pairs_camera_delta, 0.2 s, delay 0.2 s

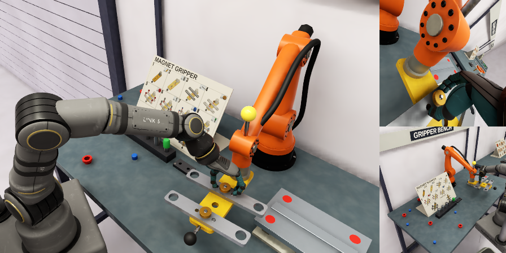R 97 165 817, -1 80 59, 96 18 -22, 45, tips 13 11 104, 18 68 105, 3 68 105. Base. Camera 782, 1 -80 -60

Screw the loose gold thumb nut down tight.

position x=+0 y=+0 z=+0 rotation rx=+0.0 ry=-0.2 rz=+0.3 grip=-9 thumb thumb_x=+0 thumb_y=+6 thumb_z=+0 index index_x=+0 index_y=-5 index_z=+0 middle middle_x=+0 middle_y=-5 middle_z=+0 | base forward=+0 left=+0 turn_left=+0.0
